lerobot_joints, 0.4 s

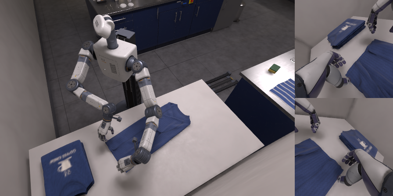R joints 75 -13 -90 75 37 -85 100, 527 223 107, 2 17 -98, 99 -12 0, 48, tips 15 15 124, 21 78 126, 4 78 125, -12 79 122, -28 80 109. L joints 48 41 -13 57 72 -89 -51, 623 424 107, -10 -10 -99, -71 71 0, 48, tips 15 -16 124, 21 -78 125, 4 -78 126, -13 -78 121, -28 -80 109. Torso joints 691. Base. Camera 790 669 1183, -52 -27 -81, -47 88 0
{"right_j1.pos": 74.7, "right_j2.pos": -12.5, "right_j3.pos": -90.1, "right_j4.pos": 75.3, "right_j5.pos": 36.7, "right_j6.pos": -84.6, "right_j7.pos": 100.5, "right_grip.pos": 50, "right_thumb_x.pos": 15.3, "right_thumb_y.pos": 15.2, "right_thumb_z.pos": 124.4, "right_index_x.pos": 20.8, "right_index_y.pos": 78.0, "right_index_z.pos": 125.6, "right_middle_x.pos": 4.3, "right_middle_y.pos": 78.2, "right_middle_z.pos": 125.2, "right_ring_x.pos": -12.2, "right_ring_y.pos": 78.7, "right_ring_z.pos": 121.6, "right_little_x.pos": -27.9, "right_little_y.pos": 80.4, "right_little_z.pos": 109.1, "left_j1.pos": 47.9, "left_j2.pos": 41.0, "left_j3.pos": -12.6, "left_j4.pos": 57.2, "left_j5.pos": 72.2, "left_j6.pos": -88.9, "left_j7.pos": -51.1, "left_grip.pos": 50, "left_thumb_x.pos": 14.6, "left_thumb_y.pos": -15.5, "left_thumb_z.pos": 124.4, "left_index_x.pos": 21.1, "left_index_y.pos": -78.1, "left_index_z.pos": 125.4, "left_middle_x.pos": 3.7, "left_middle_y.pos": -78.1, "left_middle_z.pos": 125.5, "left_ring_x.pos": -12.7, "left_ring_y.pos": -78.3, "left_ring_z.pos": 121.4, "left_little_x.pos": -27.9, "left_little_y.pos": -80.2, "left_little_z.pos": 109.4, "t1.pos": 691.5, "forward.pos": 0.0, "left.pos": 0.0, "turn_left.pos": 0.0}

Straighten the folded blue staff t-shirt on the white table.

{"right_j1.pos": 73.3, "right_j2.pos": -16.5, "right_j3.pos": -91.9, "right_j4.pos": 66.5, "right_j5.pos": 36.4, "right_j6.pos": -79.5, "right_j7.pos": 99.1, "right_grip.pos": 50, "right_thumb_x.pos": 15.4, "right_thumb_y.pos": 14.9, "right_thumb_z.pos": 124.4, "right_index_x.pos": 20.8, "right_index_y.pos": 77.5, "right_index_z.pos": 125.6, "right_middle_x.pos": 4.3, "right_middle_y.pos": 77.7, "right_middle_z.pos": 125.2, "right_ring_x.pos": -12.3, "right_ring_y.pos": 78.5, "right_ring_z.pos": 121.5, "right_little_x.pos": -27.9, "right_little_y.pos": 80.4, "right_little_z.pos": 109.1, "left_j1.pos": 44.0, "left_j2.pos": 39.8, "left_j3.pos": -12.4, "left_j4.pos": 60.1, "left_j5.pos": 71.8, "left_j6.pos": -86.1, "left_j7.pos": -49.9, "left_grip.pos": 50, "left_thumb_x.pos": 14.8, "left_thumb_y.pos": -15.9, "left_thumb_z.pos": 124.4, "left_index_x.pos": 21.1, "left_index_y.pos": -77.9, "left_index_z.pos": 125.4, "left_middle_x.pos": 3.8, "left_middle_y.pos": -78.2, "left_middle_z.pos": 125.5, "left_ring_x.pos": -12.6, "left_ring_y.pos": -77.8, "left_ring_z.pos": 121.5, "left_little_x.pos": -27.8, "left_little_y.pos": -80.3, "left_little_z.pos": 109.4, "t1.pos": 690.9, "forward.pos": 0.0, "left.pos": 0.0, "turn_left.pos": 0.0}
